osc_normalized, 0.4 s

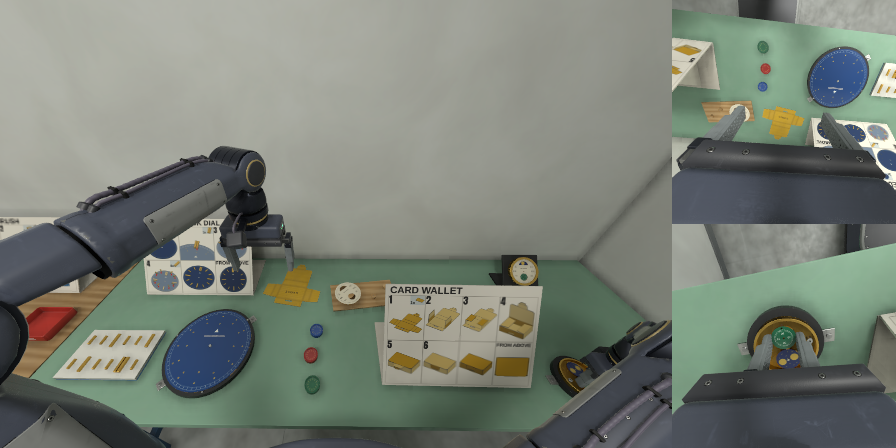R 309 -702 888, 0 0 -100, 10 99 0, 34. L 415 161 1243, 0 0 -100, 0 100 0, 110. Base. Camera 60 -2 1621, 80 0 -60, 0 -100 0

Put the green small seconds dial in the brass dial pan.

[0.008, 0.007, -0.009, 0.000, 0.000, 0.000, 1.00, 0.000, 0.000, 0.000, 0.000, 0.000, 0.000, -1.00, 0.000, 0.000, 0.000]
